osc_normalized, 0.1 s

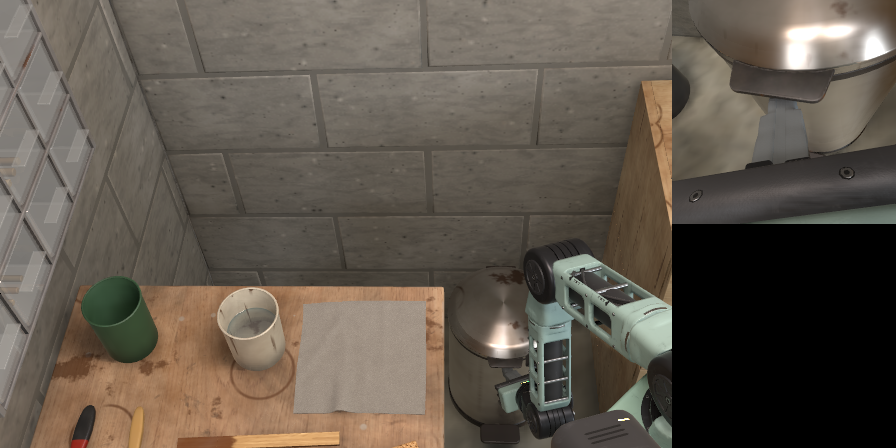R 630 -215 337, 75 -32 -58, -40 -92 0, 0. Camera 30 560 2069, 53 -35 -77, -65 -76 -10

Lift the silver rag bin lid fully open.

[0.003, 0.004, 0.031, 0.000, 0.000, 0.000, 1.00]
